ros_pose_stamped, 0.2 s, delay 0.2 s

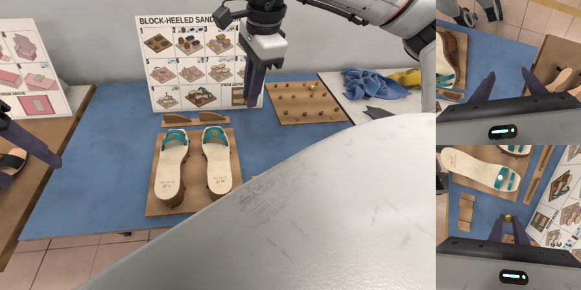R 399 -302 160, 0 -1 -100, 95 -30 0, 25. L 456 202 157, 0 0 -100, 7 100 0, 76. Head -31 55. Camera 132 -38 459, 49 -30 -82, -52 -85 0
right_pose: {position: {x: 0.3989, y: -0.3022, z: 0.1595}, orientation: {x: 0.805, y: 0.593, z: -0.003, w: 0.004}}
right_gripper: {position: 0.0247}
left_pose: {position: {x: 0.4561, y: 0.2016, z: 0.1571}, orientation: {x: -0.033, y: -0.999, z: -0.001, w: 0.002}}
left_gripper: {position: 0.0763}
head: {pan: -0.549, tilt: 0.958}

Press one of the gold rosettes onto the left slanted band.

right_pose: {position: {x: 0.4175, y: -0.2136, z: 0.1612}, orientation: {x: 0.794, y: 0.608, z: -0.002, w: 0.001}}
right_gripper: {position: 0.0000}
left_pose: {position: {x: 0.4560, y: 0.2019, z: 0.1578}, orientation: {x: -0.033, y: -0.999, z: -0.001, w: 0.002}}
head: {pan: -0.547, tilt: 0.958}
